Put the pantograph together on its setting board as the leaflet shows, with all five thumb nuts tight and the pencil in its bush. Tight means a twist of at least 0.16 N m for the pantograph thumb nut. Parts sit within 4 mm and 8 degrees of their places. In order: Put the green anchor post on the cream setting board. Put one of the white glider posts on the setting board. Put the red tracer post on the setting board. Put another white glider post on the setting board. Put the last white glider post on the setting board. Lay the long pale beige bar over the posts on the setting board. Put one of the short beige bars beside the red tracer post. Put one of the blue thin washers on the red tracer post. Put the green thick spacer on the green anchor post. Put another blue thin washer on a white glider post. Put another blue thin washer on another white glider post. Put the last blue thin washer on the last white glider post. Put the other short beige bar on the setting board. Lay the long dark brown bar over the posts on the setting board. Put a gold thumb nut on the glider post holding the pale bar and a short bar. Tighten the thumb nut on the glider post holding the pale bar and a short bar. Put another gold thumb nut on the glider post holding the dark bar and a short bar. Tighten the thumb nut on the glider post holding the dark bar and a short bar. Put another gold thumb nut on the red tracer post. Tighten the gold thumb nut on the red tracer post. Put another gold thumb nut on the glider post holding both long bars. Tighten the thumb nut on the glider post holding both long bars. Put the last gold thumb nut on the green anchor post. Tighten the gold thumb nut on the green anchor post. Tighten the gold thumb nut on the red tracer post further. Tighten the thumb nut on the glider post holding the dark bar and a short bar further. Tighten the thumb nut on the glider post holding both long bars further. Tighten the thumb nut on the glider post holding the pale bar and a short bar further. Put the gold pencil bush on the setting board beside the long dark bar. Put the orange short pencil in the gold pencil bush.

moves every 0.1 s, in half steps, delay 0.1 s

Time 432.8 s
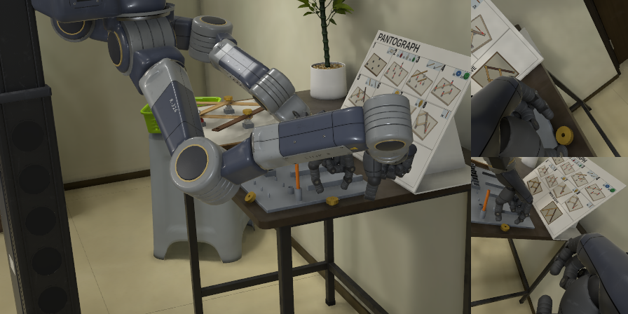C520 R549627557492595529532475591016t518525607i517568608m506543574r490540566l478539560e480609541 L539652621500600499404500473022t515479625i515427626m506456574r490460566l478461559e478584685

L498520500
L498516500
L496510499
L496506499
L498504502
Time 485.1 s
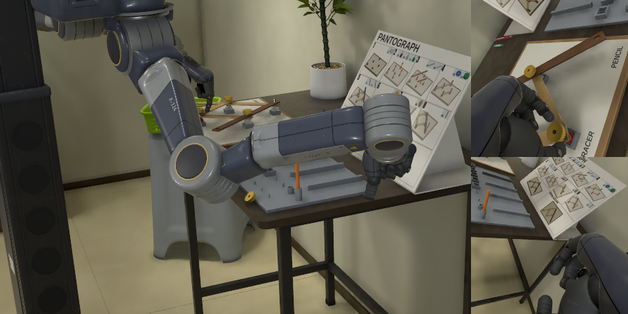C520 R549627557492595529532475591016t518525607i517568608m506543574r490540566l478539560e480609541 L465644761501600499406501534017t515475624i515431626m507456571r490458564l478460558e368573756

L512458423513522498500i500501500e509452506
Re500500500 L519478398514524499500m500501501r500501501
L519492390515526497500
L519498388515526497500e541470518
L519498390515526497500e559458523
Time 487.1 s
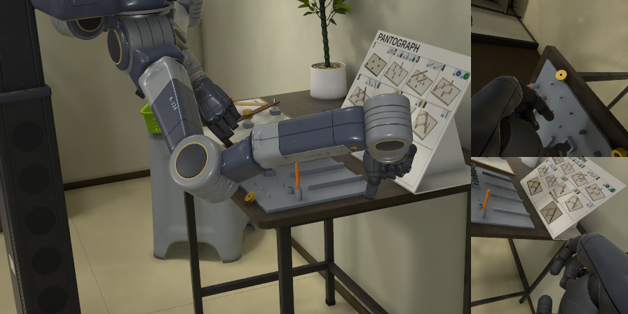C520 R549627557492595529532475591016t518525607i517568608m506543574r490540566l478539560e480609541 L485635653543585531468482593019t515477624i515430626m507457574r490460566l478460559e463572739

L513512399507526485500e553510402
L509528418506524489500e535516423
L506540448504520491500e517520454
L505540474501514492500
L503532493
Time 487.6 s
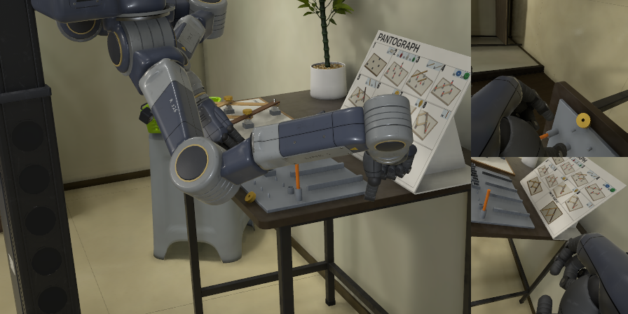C520 R549627557492595529532475591016t518525607i517568608m506543574r490540566l478539560e480609541 L489639630557578526485478596019t515477624i515430626m507457574r490460566l478460559e476576716

L502520500498504498500
hold
L500500502500500500500
hold
hold
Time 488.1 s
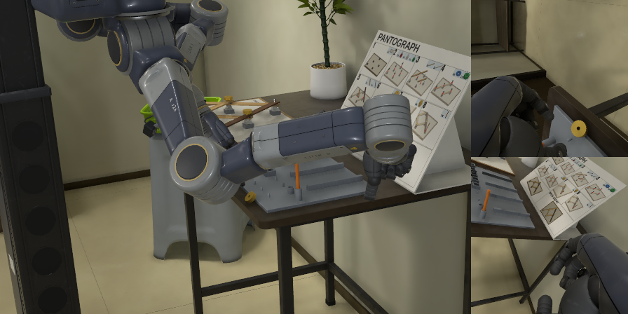C520 R549627557492595529532475591016t518525607i517568608m506543574r490540566l478539560e480609541 L490645628561576523490478597019t515477624i515430626m507457574r490460566l478460559e475579715

L498504502491492496500t500501500i500498500
L500508502483484493500t500502500i500497500
L499510504481482490500
L502510502481482490500
L502512502481480492500
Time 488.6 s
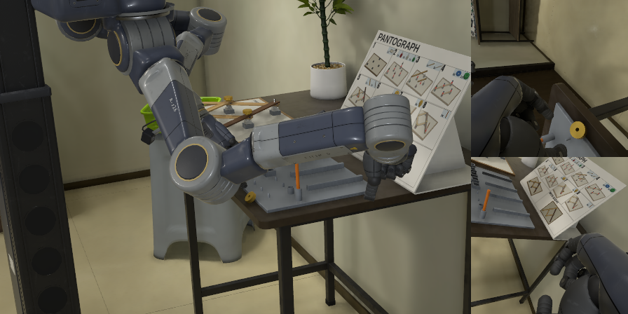C520 R549627557492595529532475591016t518525607i517568608m506543574r490540566l478539560e480609541 L491647628562576522480488597021t515478624i515427626m507457574r490460566l478460559e473586717

L502514502483482493500e485540503
L503520505491490494500
L509528506
L509530506
L507526505
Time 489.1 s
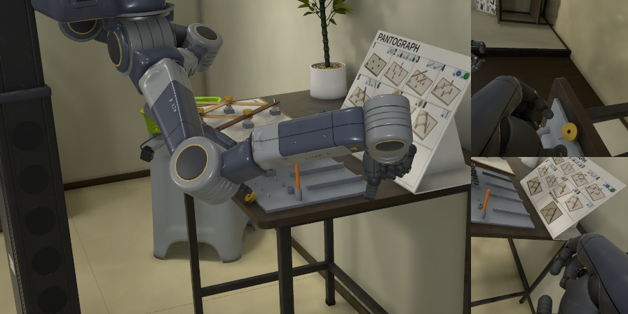C520 R549627557492595529532475591016t518525607i517568608m506543574r490540566l478539560e480609541 L493652628563575521468500595022t515479624i515427626m507457574r490460566l478460559e469595719

L504518503
L504512503
L502508500
L500506500
hold
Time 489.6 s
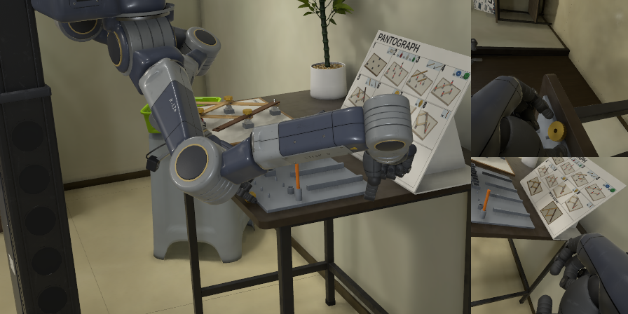C520 R549627557492595529532475591016t518525607i517568608m506543574r490540566l478539560e480609541 L495657629563575521468500595022t515479624i515427626m507457574r490460566l478460559e468597719

hold
Lt500496500i499505500
Lt500495500
Li500506500
Lt500496500i500507500
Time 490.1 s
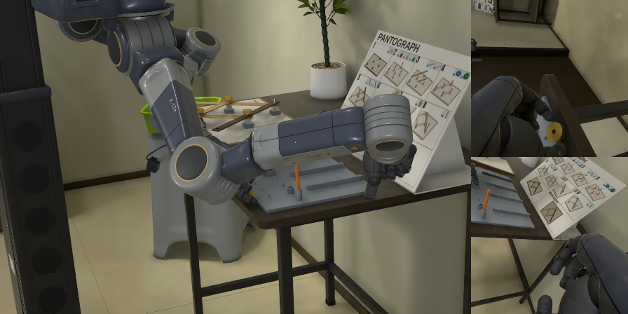C520 R549627557492595529532475591016t518525607i517568608m506543574r490540566l478539560e480609541 L495657629563575521468500595018t515476624i515430626m507457574r490460566l478460559e468597719

Lt500496500i500507500
Li500507500
Lt500501500i500503499
Lt500495499i501507498
Lt501489497i502512496m500500497r500500497l501500498
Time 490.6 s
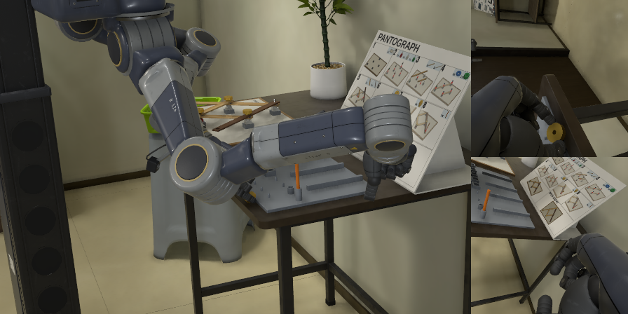C520 R549627557492595529532475591016t518525607i517568608m506543574r490540566l478539560e480609541 L495657629563575521468500595012t515474625i515437626m507457574r490460566l478460559e468597719

Lt501484496i502514496
Lm500500497r500500497l501500497
Lt501485496i502514496m500500497r500500497
Lt502485496m500500497l501500498
Lm500500497r500500497l500500498
hold
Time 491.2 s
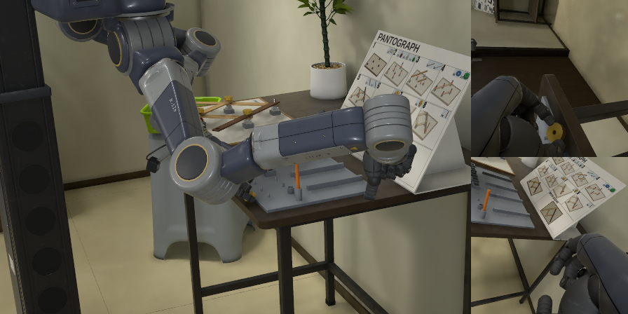C520 R549627557492595529532475591016t518525607i517568608m506543574r490540566l478539560e480609541 L495657629563575521468500595010t515472624i515438626m507457569r490460562l479460556e468597719

L498496502m500500497r500499497l500500498
L498478502e506486499
L500456502498498500500m500500497r500499497l500499498e510474502
L501432506497492504500e511466504
L503418519496484509500m500499498r500499498l500499498e508464510
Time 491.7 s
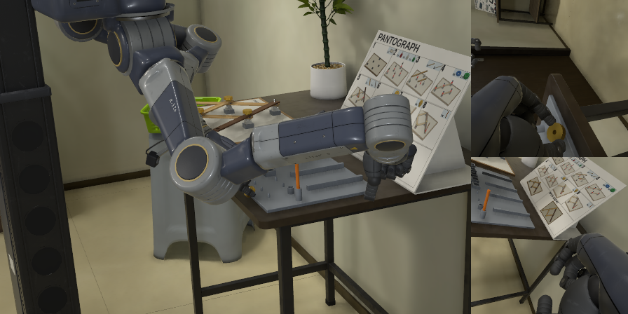C520 R549627557492595529532475591016t518525607i517568608m506543574r490540566l478539560e480609541 L495653629563575521468501595010t515472624i515438626m507456565r490459558l479460553e469594719

L505426548496478511500e498462534
L510448575496476511500e480468561
L515472594494476511500m500499499r499498499l500499499e461476580
L515488603494476511500e447480590
L517496607492476511500e435480586
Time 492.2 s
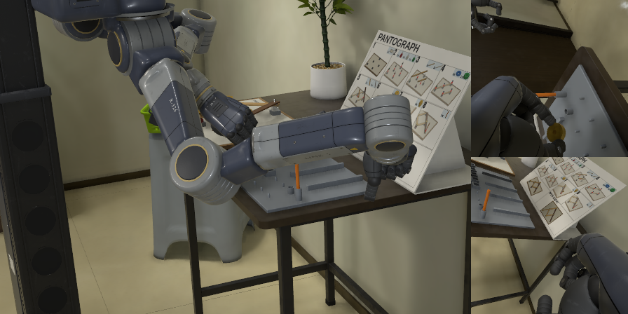C520 R549627557492595529532475591016t518525607i517568608m506543574r490540566l478539560e480609541 L497637641552581527453501588010t515472624i515438626m507455564r490458556l478459551e465586732

L517498605492478511500e428480578
L515498605492478511500
L515498605492476511500
L515498605492476511500
L515496605490476510500e424468547
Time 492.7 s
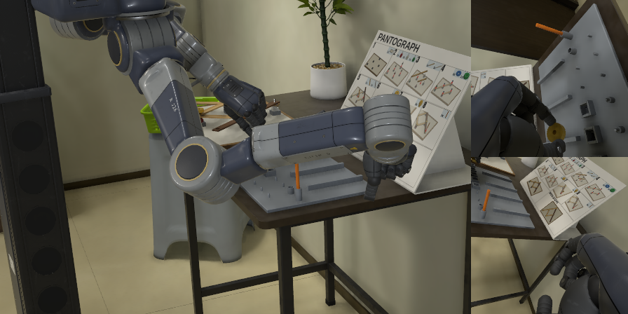C520 R549627557492595529532475591016t518525607i517568608m506543574r490540566l478539560e480609541 L502637673535589530433501574011t515472624i515438626m507455563r490457555l478458551e445581753

L515498605490476508500
L517500607490478508500
L517498607490478508500
L515496607489476506500e442470518
L515496607489476506500
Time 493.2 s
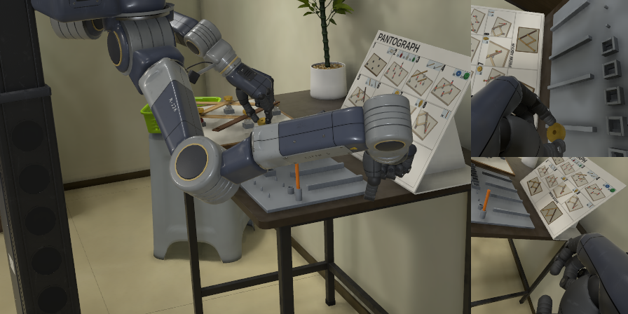C520 R549627557492595529532475591016t518525607i517568608m506543574r490540566l478539560e480609541 L506637702521594528418501558011t515472624i515438626m507455563r490457555l478458551e425573763

L515498607489476506500
L513498604489476506500
L513498606487476506500
L513498606487478504500e475494503
L513498606487478504500e486500501
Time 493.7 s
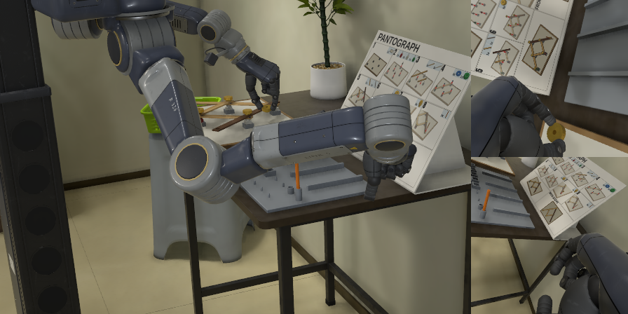C520 R549627557492595529532475591016t518525607i517568608m506543574r490540566l478539560e480609541 L510636730509598520407501538011t515472624i515438626m507455563r490457555l478458551e413568766

L513498606487476504500e492510500
L513500606487476504500e496522499
L513500606487478502500e504526499
L513502604487478502500e509526498
L513502596490478500500e519522497
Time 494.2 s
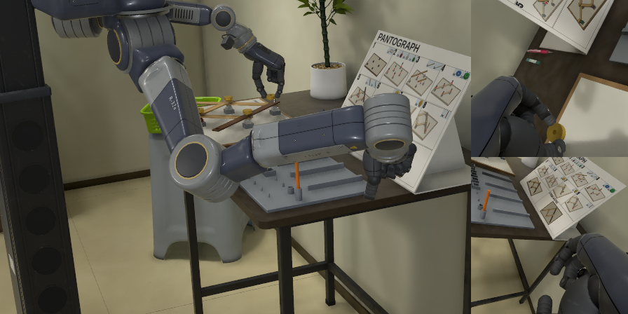C520 R549627557492595529532475591016t518525607i517568608m506543574r490540566l478539560e480608541 L514636759503600509401501517011t515472624i515438626m507455563r490457555l478458551e410571766

L512502586490480500500e523518496
L508506565492486500500e521514496
L502510545496490499500
L500512524
L499514508500498500500
